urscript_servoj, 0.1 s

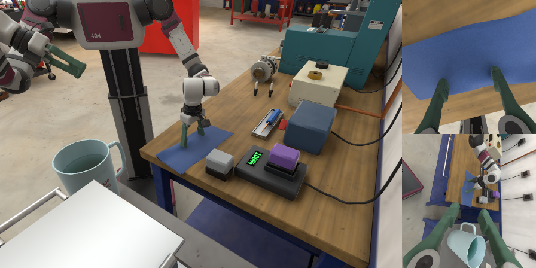R joints 43 24 102 -95 107 -84, 408 -64 1197, -2 77 -63, 68 47 56, 40. L joints 19 27 88 -151 107 43, 419 271 905, -2 -1 -100, 62 -78 0, 85. Torso joints 865. Camera 1132 157 1453, -79 16 -59, 20 98 0
servoj([0.7517, 0.4207, 1.7750, -1.6660, 1.8705, -1.4677]) # right
rq_move(154) # right
servoj([0.3305, 0.4798, 1.5367, -2.6339, 1.8707, 0.7585]) # left
rq_move(37) # left
set_torso([0.865])

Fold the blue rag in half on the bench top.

servoj([0.7516, 0.4207, 1.7728, -1.6657, 1.8701, -1.4698]) # right
servoj([0.3199, 0.4701, 1.5158, -2.6481, 1.8373, 0.7452]) # left
